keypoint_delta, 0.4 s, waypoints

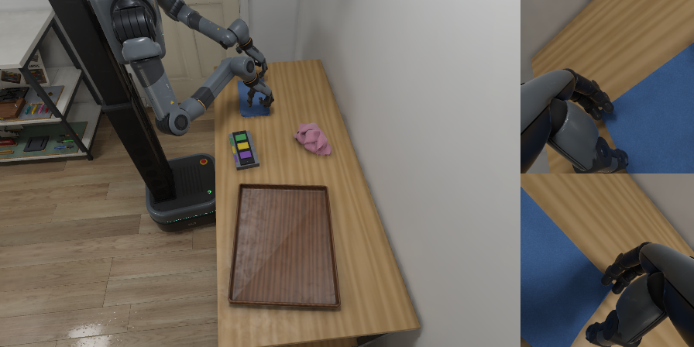R -17 891 1024, -20 98 -7, 93 22 29, 53, tips 17 12 124, 27 81 124, 6 81 124, -13 40 67. L -39 891 1243, -22 98 -2, -97 -22 -10, 52, tips 17 -13 124, 27 -81 125, 6 -81 125, -13 -40 67. Base. Camera 953, -1 81 59, 100 1 0

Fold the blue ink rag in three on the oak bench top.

R519538502487491487489502499t500500500i500500500m500500500r500500500 L519538503484492493490502499t500500500i500501500m500500500r500500500 B500500500
